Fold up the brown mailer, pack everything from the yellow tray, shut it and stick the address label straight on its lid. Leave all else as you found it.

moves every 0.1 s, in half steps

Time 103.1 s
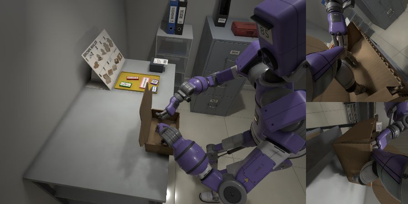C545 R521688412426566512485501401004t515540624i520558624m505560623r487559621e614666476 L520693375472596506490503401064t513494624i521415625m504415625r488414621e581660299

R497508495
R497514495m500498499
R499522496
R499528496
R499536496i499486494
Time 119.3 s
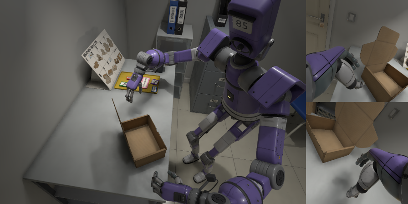C545 R483667432500600500437499422077t515501625i524592626m506593625r490540567e540644506 L519662313473559576596514523040t515481625i522425625m504426625r487425622e620655313

R515522614500554500500t501514500i500493500m500493499r500500498
R515522612500554500500t500503500i500497500m500496500r500501500
R516520611500554500500t500511500i500496500m500495500r500500499
R519522607502552499500t500497500r500500501e570470556
R523524606502552499500e577512534
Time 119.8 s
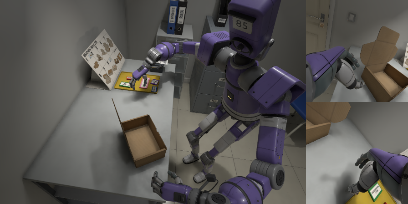C545 R487672460498600499408498460061t515511625i524587626m506587625r490540565e559634527 L519662313473559576596514523040t515481625i522425625m504426625r487425622e620655313

R524526609501554498500
R523524614501556498500m500501500
R521520614502556499500i500501500
R519522615502554499500
R516520593501544498500
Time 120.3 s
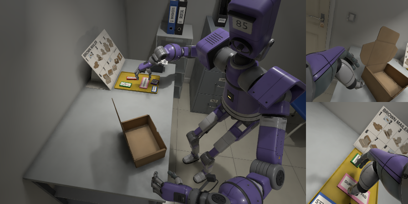C545 R492677489498600500400498507066t515507625i524588626m506588625r490540566e579645529 L519662313473559576596514523040t515481625i522425625m504426625r487425622e620655313

R509514549
hold
hold
hold
hold
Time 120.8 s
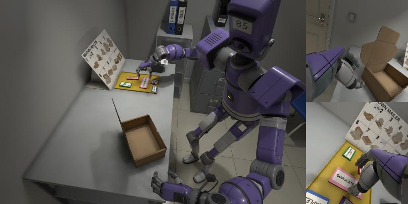C545 R493678495499600500401499517066t515507625i524588626m506588625r490540566e582647528 L519663313473559576596514523040t515481625i522425625m504426625r487425622e620655313

R499526498
R499552498
R499560498
R502552499
R502542499
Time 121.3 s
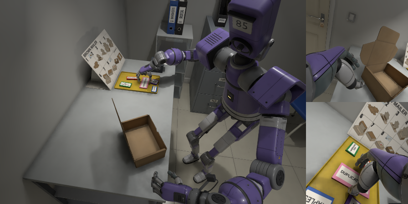C545 R493689495499600500401499517067t515507625i524588626m506588625r490540566e584650527 L519663313473559576596514523040t515481625i522425625m504426625r487425622e620655313

R500534500
R499520498
hold
hold
hold
Rt500504500i500497500m500495500
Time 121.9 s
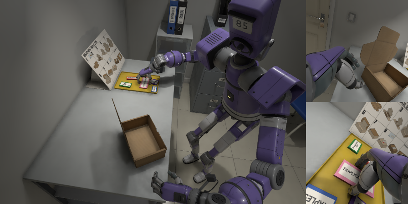C545 R493693495499600500401499517067t515506625i524588626m506588625r490540566e585651526 L519663313473559576596514523040t515481625i522425625m504426625r487425622e620655313

hold
Ri500497500m500495500
R501504502501502502500i500496500m500495500
Rt501504500m500495500
Ri500496500m500495500
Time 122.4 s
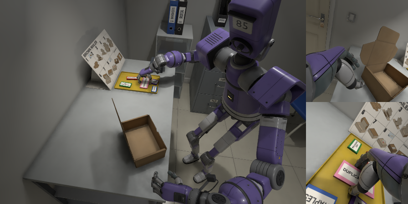C545 R493693495499600500402499518059t515507624i524582626m506580625r490540566e585652526 L519663313473559576596514523040t515481625i522425625m504426625r487425622e620655313

R500504500i500496500m500495500
Rt500505500i500496500m500495500
Rt501500500i500495500m500501500
Ri500495500m500501500
Ri500494500
Rt501505500i500498499m500497499r500500499
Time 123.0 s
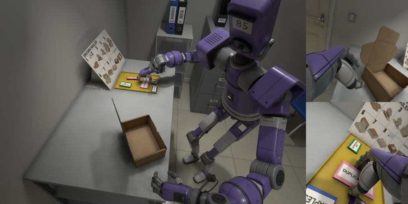C545 R493693495499600500402499518056t514506624i524576626m506579625r490540566e585652526 L519663313473559576596514523040t515481625i522425625m504426625r487425622e620655313

Rt501510500i500497499m500495499r500500497
Rt501512500i500497499m500494499
Ri500496500r500500497
Ri499495500r500500497
Rr500500497
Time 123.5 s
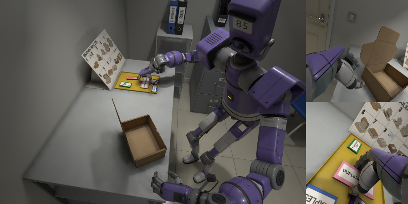C545 R493693495499600500402499518054t514507624i524576626m506576625r490540562e585652526 L519663313473559576596514523040t515481625i522425625m504426625r487425622e620655313

Rr500500497
R500488500
R498460501i500496499r500501497
R492440477500496500500e470474512
R484444432500490500500e440472507 L500500500
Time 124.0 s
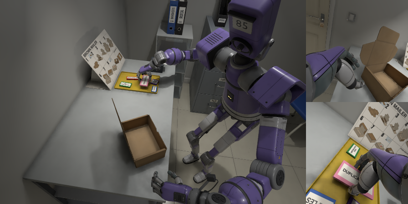C545 R492685492499600500401499516054t515507624i524576625m506576625r490541558e583649527 L519662313473559576596514523040t515481625i522425625m504426625r487425622e620655313

R479454396500486500500t501511499r500501498
R479462379500486500500
R481466377500486500500
R482470375500486500500r500501499e406516442
R482470375499484498500
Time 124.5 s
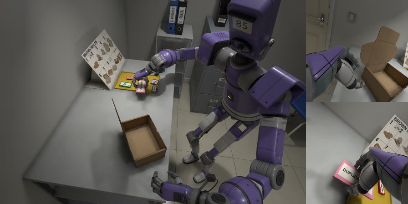C545 R487676460499600501400499503054t515508624i524577625m506577625r490542556e559646520 L519662313473559576596514523040t515481625i522425625m504426625r487425622e620655313

R481468371498484499500
R481468377498484501500
R481468371498484501500
R490474373500484500500
R501480368498484501500
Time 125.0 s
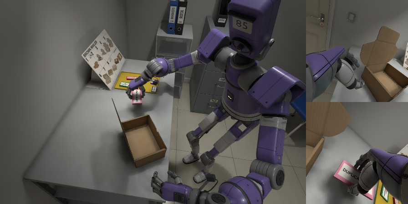C545 R483669427500600501401500489054t515508624i524577625m506577625r490543555e539654493 L519663313473559576596514523040t515481625i522425625m504426625r487425622e620655313

R512490371498482501500
R520500371498482501500
R525506374500482500500
R531506372500482500500
R531504374500484500500e490496405 L500500500
